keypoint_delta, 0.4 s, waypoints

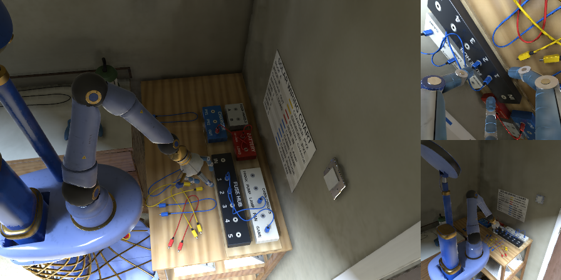R 33 1186 626, 53 85 -6, -44 33 83, 65, tips 0 -40 147, 35 20 146, -35 20 146. Base. Camera 2098, 3 83 56, 100 -4 0

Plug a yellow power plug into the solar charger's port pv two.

R431542537540456509514501441t500500500i500500500m500500500 B500500500
